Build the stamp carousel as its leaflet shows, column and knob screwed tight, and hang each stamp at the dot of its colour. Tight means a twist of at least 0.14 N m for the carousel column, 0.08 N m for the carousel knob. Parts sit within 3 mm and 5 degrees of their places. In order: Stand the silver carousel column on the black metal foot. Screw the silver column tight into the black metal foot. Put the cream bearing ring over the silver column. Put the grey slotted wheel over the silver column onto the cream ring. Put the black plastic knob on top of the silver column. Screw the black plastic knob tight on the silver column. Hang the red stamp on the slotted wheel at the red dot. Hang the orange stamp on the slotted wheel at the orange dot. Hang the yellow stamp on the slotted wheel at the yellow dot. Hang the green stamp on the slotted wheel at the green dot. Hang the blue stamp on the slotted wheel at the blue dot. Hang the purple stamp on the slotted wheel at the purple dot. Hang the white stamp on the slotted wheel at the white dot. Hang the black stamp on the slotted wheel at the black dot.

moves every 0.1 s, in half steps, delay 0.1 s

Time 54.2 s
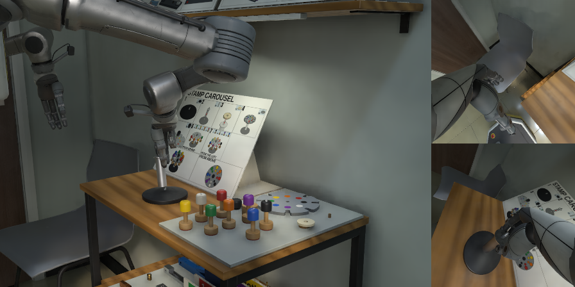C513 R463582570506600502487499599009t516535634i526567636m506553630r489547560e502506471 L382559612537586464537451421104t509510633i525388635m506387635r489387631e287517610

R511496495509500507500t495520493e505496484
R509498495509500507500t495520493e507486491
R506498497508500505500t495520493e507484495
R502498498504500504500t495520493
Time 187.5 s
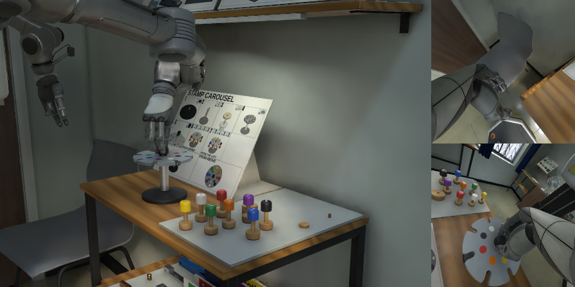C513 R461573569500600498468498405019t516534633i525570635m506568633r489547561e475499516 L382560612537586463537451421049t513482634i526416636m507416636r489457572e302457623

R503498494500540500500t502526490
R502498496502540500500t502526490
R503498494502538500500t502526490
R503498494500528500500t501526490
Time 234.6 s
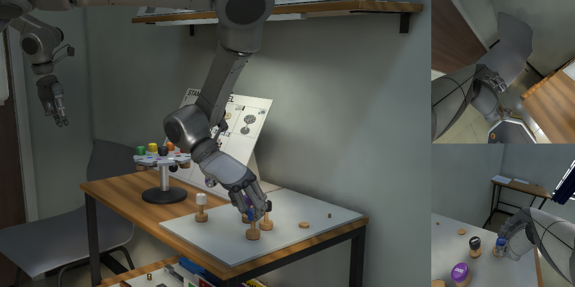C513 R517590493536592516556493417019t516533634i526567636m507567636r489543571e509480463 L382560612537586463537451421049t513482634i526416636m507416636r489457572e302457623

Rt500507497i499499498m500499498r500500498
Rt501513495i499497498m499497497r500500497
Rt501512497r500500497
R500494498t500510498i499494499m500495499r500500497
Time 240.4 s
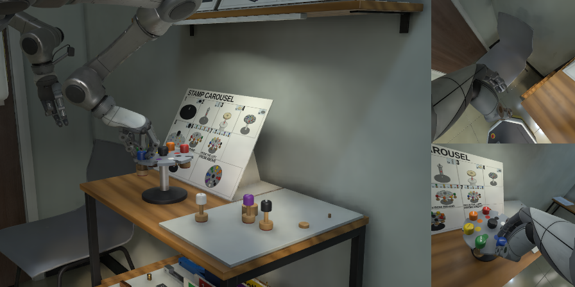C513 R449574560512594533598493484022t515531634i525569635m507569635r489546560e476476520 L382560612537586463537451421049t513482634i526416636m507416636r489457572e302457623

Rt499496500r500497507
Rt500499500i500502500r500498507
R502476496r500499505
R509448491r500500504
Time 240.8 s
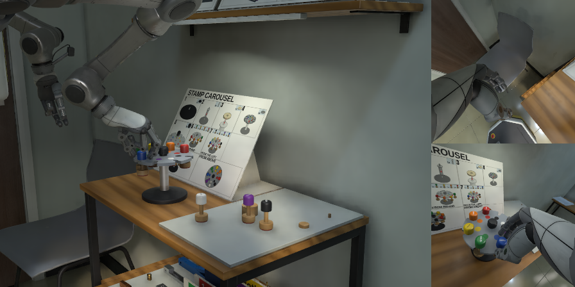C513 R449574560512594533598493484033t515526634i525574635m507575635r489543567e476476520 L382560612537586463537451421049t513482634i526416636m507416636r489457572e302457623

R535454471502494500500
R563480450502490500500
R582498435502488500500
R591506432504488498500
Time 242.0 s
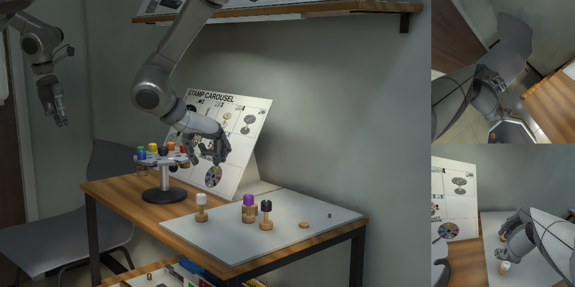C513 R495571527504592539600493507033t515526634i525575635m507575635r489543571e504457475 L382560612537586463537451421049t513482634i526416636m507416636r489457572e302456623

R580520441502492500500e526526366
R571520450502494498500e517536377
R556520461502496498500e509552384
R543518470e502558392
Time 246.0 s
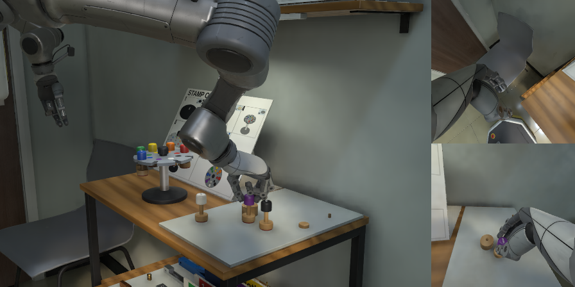C513 R518591517501591541599493514016t516534634i525564635m507568635r489543569e506498423 L382560612537586463537451421049t513482634i526416636m507416636r489457572e302456623

R488426501494502499500t500508498r500500497
R469412509492504499500t500508498r500500497
R444426521492510499500t500510497m500493498r500501497
R419458533496516502500t501512497i499496499m499492498r500501497
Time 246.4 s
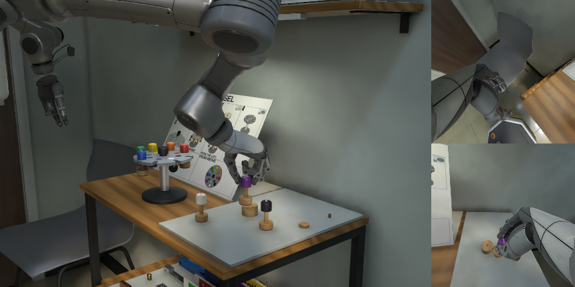C513 R515577518502592538599493512016t516534634i525564635m507569635r489543565e507490423 L382560612537586464537451421049t513482634i526416636m507416636r489457572e302456623

R402486541498518502500t501513496m499492497r500501497
R395498545498520500500t500513497
R395502545500520500500t500512496i500495498r500501498
R394504542500520500500t500512496e484550631
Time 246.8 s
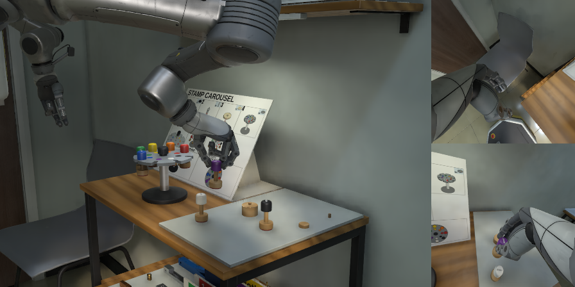C513 R496572526506593536600493500015t516535634i525564635m506568636r489545562e508496439 L382560612537586464537451421049t513482634i526416636m507416636r489457572e302456623

R392504540498520500500t500512496r500502499e480520653
R394502542498520500500t500512497i499497499m500492497e469502664
R402500541500518500500t500512496e458496651
R416500535500516500500t500512496e454492628
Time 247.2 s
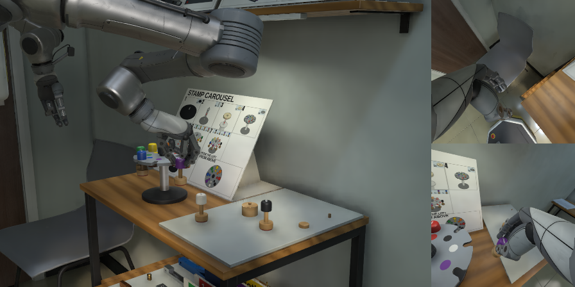C513 R474572535511593535599494485015t516535634i526563634m506568635r489547560e504503469 L382560612537586464537451421049t513482634i526416636m507416636r489457572e302457623

R434500524498514500500t500512496e456488604
R448500517498510500500t500512497e465486579
R467500511500506500500t500512497m500491496e473486554
R484498505t499510498i499498500m500492497e483484533
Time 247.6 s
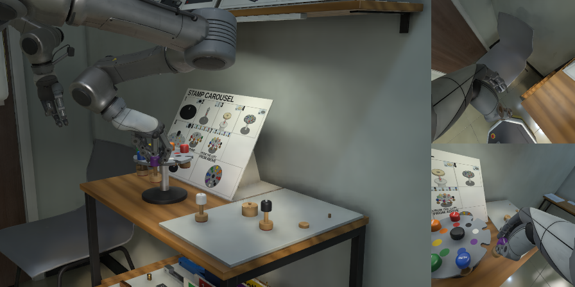C513 R459573542515593533597493475015t516535633i525563635m506568635r489547560e495501492 L382560612537586463537451421049t513482634i526416636m507416636r489457572e302457623

R494498501500502502500t499507498i500499500m500493497e495486516
Rt499508498
Rt499508497
Rt499508497
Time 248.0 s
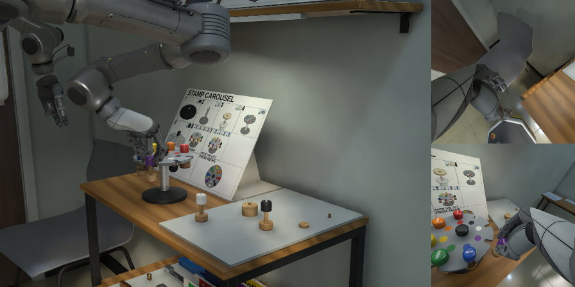C513 R457573543515593533596494473015t516534634i526563635m506568635r489547560e493498496 L382560612537586463537451421049t513482634i526416636m507416636r489457572e302457623

R498498496t499508497
R502498502496500500500t499508498e497490508
R507500517492500501500t499508498e494470522
R510500527490500503500t499508498e489456531
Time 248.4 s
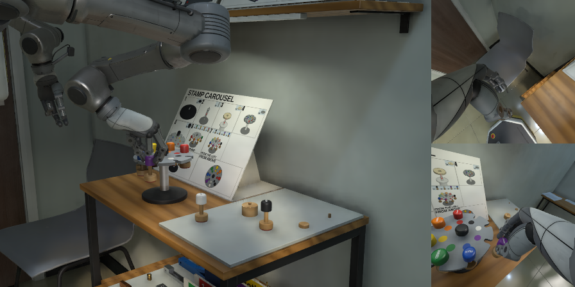C513 R457573543515594532596493473016t516534633i526563635m506568635r489547560e493498497 L382560612537586463537451421049t513482634i526416636m507416636r489457572e302457623

R510500527492500503500t499509498e487456531
R508498525494500501500t499511497i499498499m500493497e487458529
R506498525t499512497i499497499m500492497e485462529
R504500522t499512497e488470523
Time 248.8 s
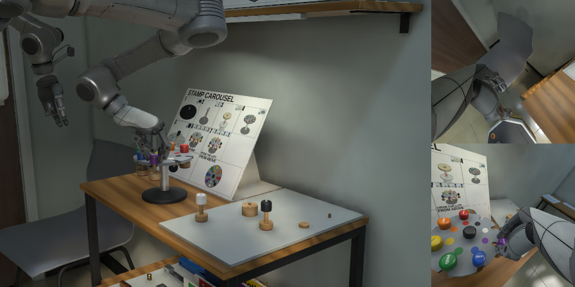C513 R459573549514596526596493474015t516534634i526563635m506568635r489547560e490489503 L382560612537586463537451421049t513482634i526416636m507416636r489457572e302457623

R505504516t499511497i500498499
R503506508t499509497m500493497
Rt498508498i500499500
Rt498509498
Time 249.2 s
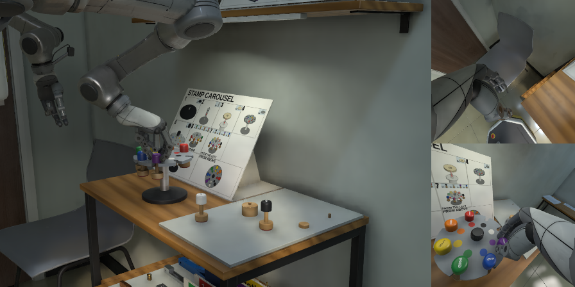C513 R460574553514596525596493474015t516534634i526563634m507568635r489547560e488485507 L382560612537586463537451421049t513482634i526416636m507416636r489457572e302456623

Rt499510497
Rt499512496i499498499m500492497
Rt499506498i500499499m500496498
Rt500499500i501500500m500499500
Ri500501500m500501500
Rt500499500
Rt500499500i500502500m500501500
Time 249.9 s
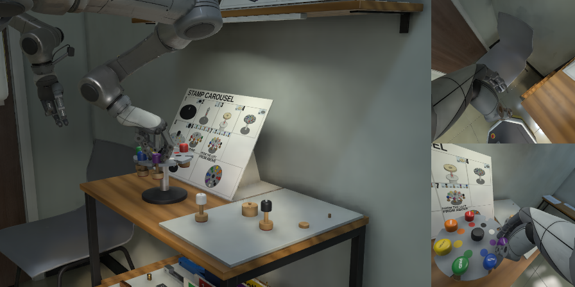C513 R460574553514596526596493474018t516533634i526563635m507569635r489547560e488485507 L382560612537586463537451421049t513482634i526416636m507416636r489457572e302457623

Rt500499500i500502500m500501500
Rt499495500i500505500m500505500
Rt499493500i500510500m500508500r500498505
Rt499494500m500509500
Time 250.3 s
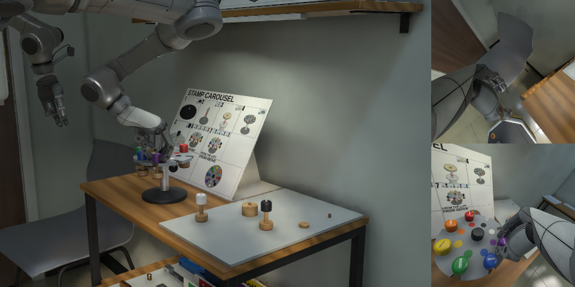C513 R460574553514596526596493474021t515531634i526566635m507571635r489547560e488486507 L382560612537586463537451421049t513482634i526416636m507416636r489457572e302457623

Ri500506501m500504501r500499506
R498482496t499497501m500499501r500499506
R498454496m500497500r500499505
R512452477504508498500t500501501r500499504e508444497
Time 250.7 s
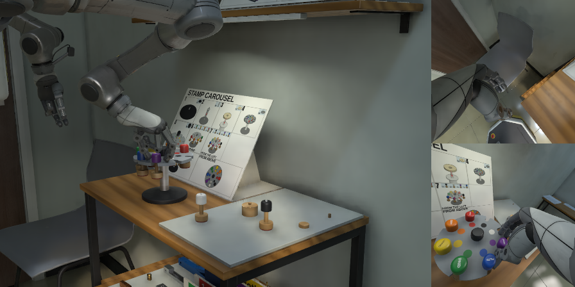C513 R460573553514596526596493474036t514525634i526575636m507578636r489545567e488485507 L382560612537586463537451421049t513482634i526416636m507416636r489457572e302457623

R531478443506520497500t500502500e518456484
R546504418508530497500e522472476
R552518410508534497500e530494463
R554522411509532495500e532514453
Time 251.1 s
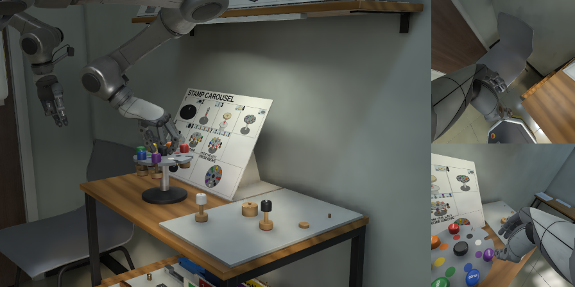C513 R466568543519594528592493462034t514526635i526575636m507576635r489544571e491476503 L382560612537586463537450421049t513482634i526416636m507416636r489457572e302457623

R554526411507528495500e535522445
R550530418504520496500e533522443
R547526430502514498500e529512446
R540522441502510498500
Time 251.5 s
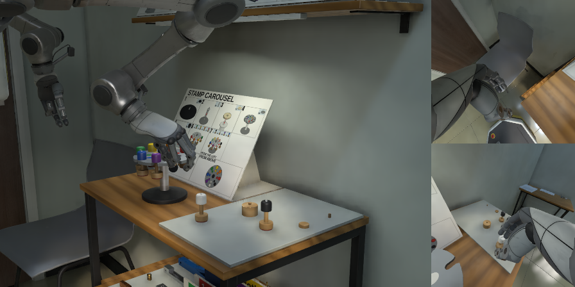C513 R478573525527592529583493444034t514526635i526575636m507576635r489544571e499479492 L382560612537586463537451421049t513482634i526416636m507416636r489457572e302457623

R530518455
R521512470
R509506485500502500500
hold
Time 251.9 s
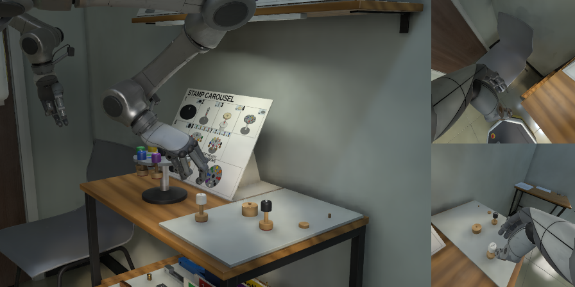C513 R485578516529591529580493440034t514526635i526575636m507576635r489544571e502480483 L382560612537586463537451421049t513482634i526416636m507416636r489457572e302456623

hold
hold
R508518503t500497500i500503500m500503501
R516540505t499496500i500505500m500505501
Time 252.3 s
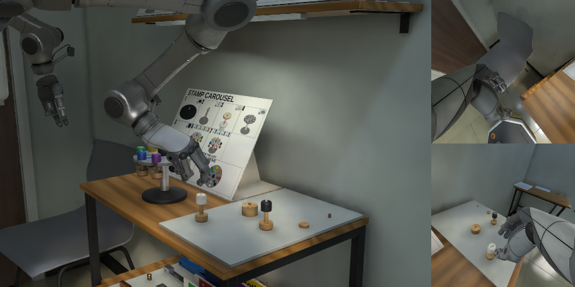C513 R485578515529591528580493440034t514526635i526575636m507576635r489544571e503481483 L382560612537586463537451421049t513482634i526416636m507416636r489457572e302456623

R515546507m500504500
R513542509500500500500
R511534507
R508524505
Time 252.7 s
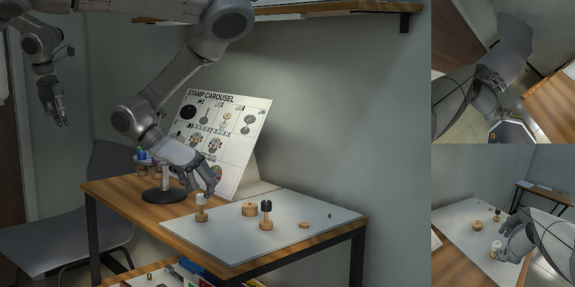C513 R488587517529592528579493440042t514522635i526580636m507580635r489544571e502487484 L382560612537586463537451421049t513482634i526416636m507416636r489457572e302456623

R502512500
R500502498
hold
hold
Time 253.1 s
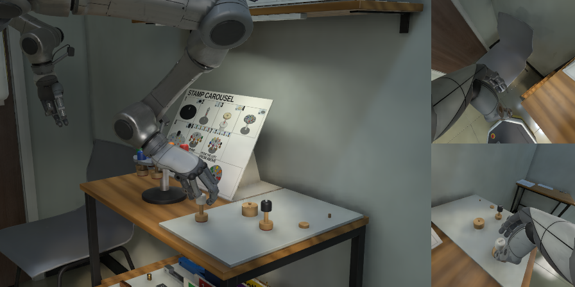C513 R489590518529592528580493440042t514522635i526580636m507580635r489544571e501489484 L382560612537586463537451421049t513482634i526416636m507416636r489457572e302456623

hold
hold
R502498496
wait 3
Rt501506500i500495500m500497500
Rt502509500i500492500m500493500
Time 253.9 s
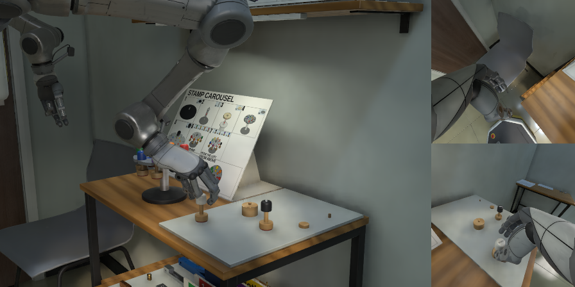C513 R490590518529592528580493440042t514522635i526580636m507580635r489544571e501489484 L382560612537586463537451421049t513482634i526416636m507416636r489457572e302456623

Rt502512500i500489500m500490500
Rt502511500i500489500m500489500
Rt501504500i500493500m500489500
Rt500499500i500498500m500495500
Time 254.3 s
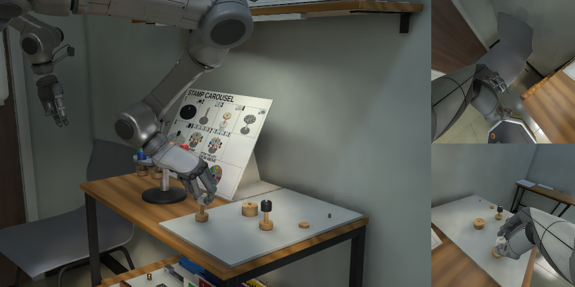C513 R490590518529592528580493440019t516533635i526569636m507569636r489544571e501489484 L382560612537586463537451421049t513482634i526416636m507416636r489457572e302456623

R500486498t501505498i499496498m500500499
R500464500498500502500t502513496i499495498m500499498r500500498
R497440506496500504500t502515496i499495498m499498498r500500497
R493422513495500506500t501512497i499494499m499496499r500500497
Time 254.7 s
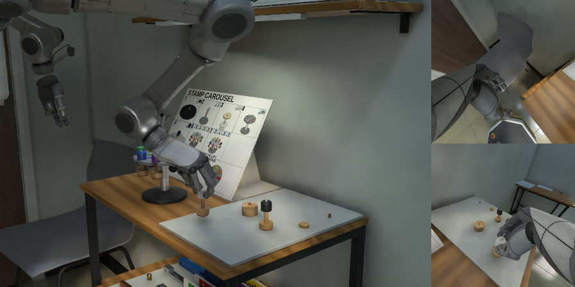C513 R490585519528592527580493440018t516534634i526567636m507567635r489544570e502486484 L382560612537586463537451421049t513482634i526416636m507416636r489457572e302456623

R485426531495500506500t501512497i499493498m500496498r500500497
R475446556t501512497i498491498m500495498r500500497
R469470571t501514496m500494498r500500497
R465490575t501515495r500500497
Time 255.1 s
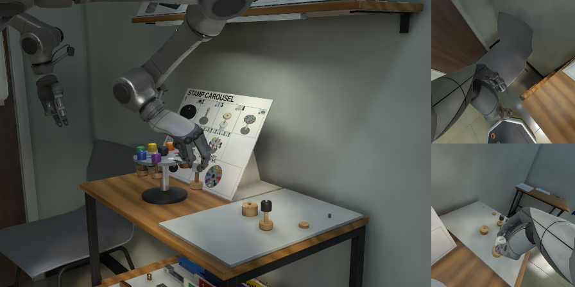C513 R486572528526594524580494440017t516534634i526567636m507567635r489544566e501476487 L382560612537586464537451421049t513482634i526416636m507416636r489457572e302456623

R466500567500498500500t501515495i499491497m500495498r500501497
R471502558t501515495r500501497
R478500544t501515496r500501497
R483500531t501515495r500501498
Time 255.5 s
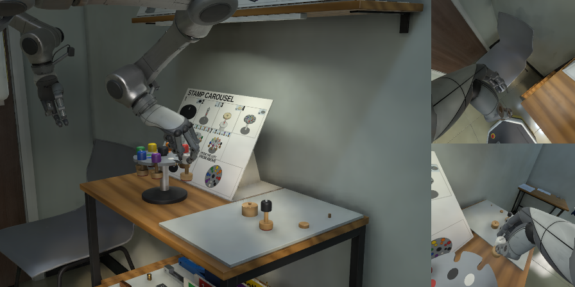C513 R479572542526594524580493440016t516535634i526567636m507567635r489545562e495478498 L382560612537586463537451421049t513482634i526416636m507416636r489457572e302456623

R490500519t501515495
R493500509t501515495r499502499
R498498504t501515495
Rt501515496
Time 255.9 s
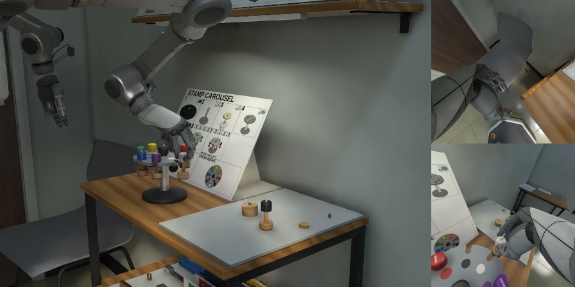C513 R477572546526594524580493441016t516535634i527567636m507567635r489546560e492479502 L382560612537586463537451421049t513482634i526416636m507416636r489457572e302456623

Rt501515496
Rt501515496
Rt501515495
R496500502t501515495
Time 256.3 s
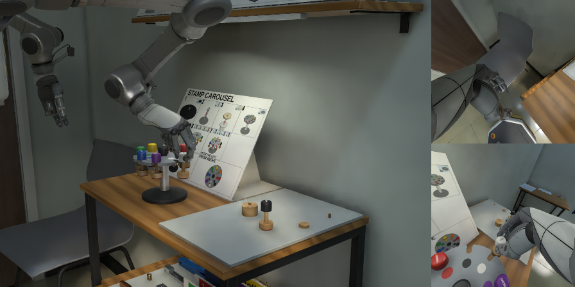C513 R477572547525594524580494441016t516535634i527567636m507567635r488547560e492479502 L382560612537586463537451421049t513482634i526416636m507416636r489457572e302456623

R489500509t501515495
R484500517t501515495
R484500519t501515495
R484500519t501515495
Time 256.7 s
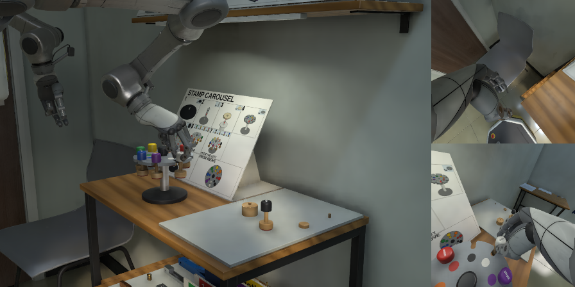C513 R475572550525594524580494441016t516535634i527567636m507567635r488547560e490480504 L382560612537586463537451421049t513482634i526416636m507416636r489457572e302456623

R484500517t501515496
R487502515t501515496
R491504509t501515496
R495506506t501515495
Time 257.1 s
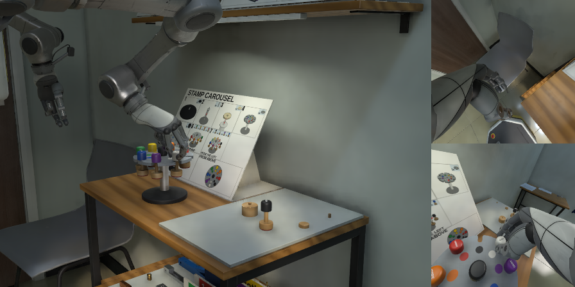C513 R472573554526594524580494441016t516535634i527567636m507567635r488547560e487481508 L382560612537586463537451421049t513482634i526416636m507416636r489457572e302456623

Rt501515495
Rt501515495
Rt501515495
Rt501515495
Rt500507498i499496499m500498499
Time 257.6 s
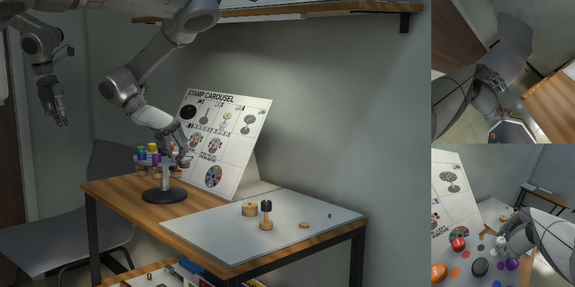C513 R472574554526594524580494441016t516535634i527567636m507567635r488547560e486482509 L382560612537586463537451421049t513482634i526416636m507416636r489457572e302456623

Rt500500501i500499500m500499500
Rt500499500i500501500m500501500
hold
Rt500500499i500501500m500502500
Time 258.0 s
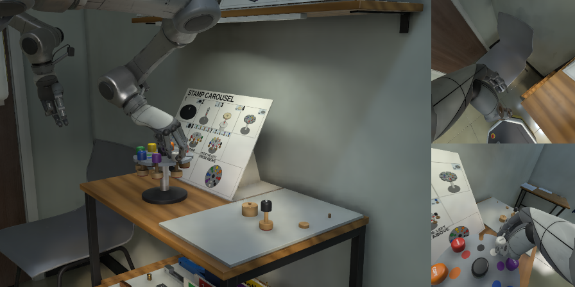C513 R472574554526594524580494441019t516533635i527568636m507567635r488547560e486482509 L382560612537586463537451421049t513482634i526416636m507416636r489457572e302456623

Rt500499500i500502500
Rt499496500i500505500m500505500
Rt499493500i499507500m500507501r500498505
Rt499495500r501497507
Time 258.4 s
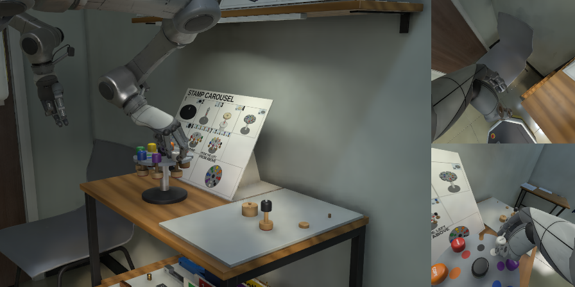C513 R472574554525594524580494441025t515530634i527572636m507571635r488547560e486482509 L382560612537586463537451421049t513482634i526416636m507416636r489457572e302456623

Rr501497507
Rr500499506
Rr500499504
R500482496i500499500r500500503
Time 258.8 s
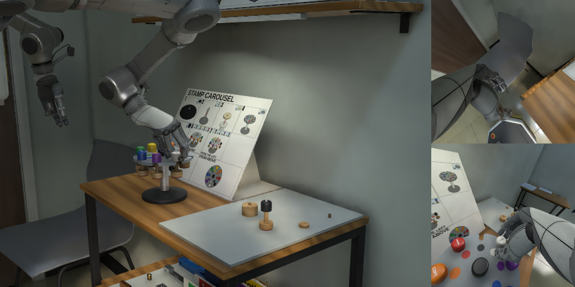C513 R472574554525594524580494441033t515526634i526576636m507576636r489544569e486482509 L382560612537586463537451421049t513482634i526416636m507416636r489457572e302456623

R503456492
R518452474500504500500
R545474446502510498500
R565496426502514498500
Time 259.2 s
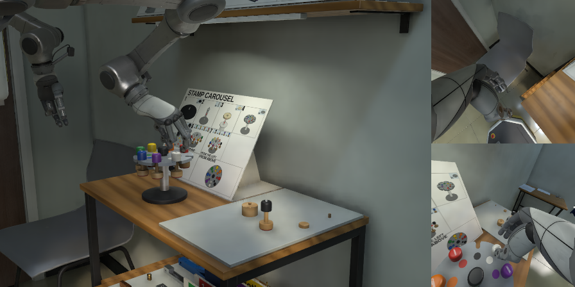C513 R475567551526593524579494439033t515526634i526575636m507576636r489544571e489477506 L382560612537585463537450421049t513482634i526416636m507416636r489457572e302456623

R574508418502514498500
R576510419500514498500
R574510418500516496500
R570510418502516496500
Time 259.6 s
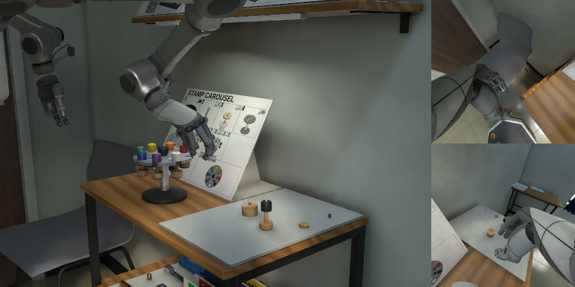C513 R491568534530593523572494431033t515526634i526575636m507576636r489544571e499475492 L382560612537586463537451421049t513482634i526416636m507416636r489457572e302456623

R570514420502514496500
R572516420500512498500
R573520422500512498500
R569522428502510498500
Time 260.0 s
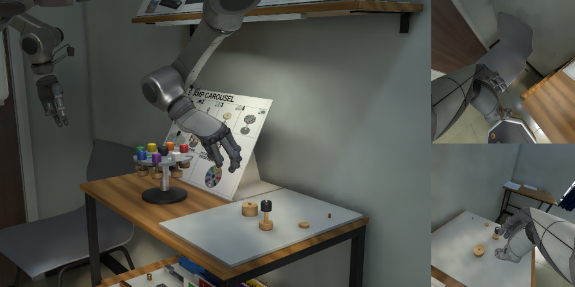C513 R508572515534592520564493423033t515526634i526575636m507576636r489544571e507474471 L382560612537586463537450421049t513482634i526416636m507416636r489457572e302456623

R562522437500508498500
R553520449500506498500
R540518459
R526512474
